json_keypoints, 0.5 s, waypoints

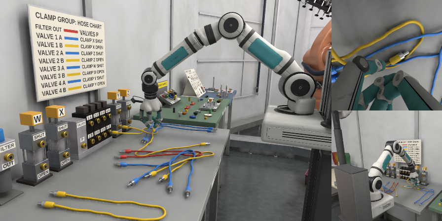R 685 63 52, 7 -21 -98, -80 -60 7, 23, tips 0 -16 146, -20 7 93, 16 21 146, -10 13 146, 12 4 124. Base. Camera 123 1132 393, 40 -89 -22, -91 -42 1
{"arm": {"points": [676.7, 87.8, 169.0, 702.5, 75.5, 50.5, 668.2, 49.6, 53.6], "thumb": [0.0, -16.2, 146.2], "index": [-20.0, 6.8, 93.0], "middle": [15.7, 21.3, 146.4], "ring": [-9.5, 12.9, 146.5], "little": [12.3, 3.9, 124.3]}, "base": [0.0, 0.0, 0.000]}

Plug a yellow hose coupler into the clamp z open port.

{"arm": {"points": [667.3, 88.6, 140.1, 698.9, 68.3, 24.1, 666.8, 39.7, 28.5], "thumb": [0.0, -15.8, 146.2], "index": [-20.0, 6.7, 93.9], "middle": [15.8, 21.3, 146.4], "ring": [-9.1, 12.7, 146.8], "little": [12.7, 3.6, 124.0]}, "base": [-0.2, -0.1, 0.000]}
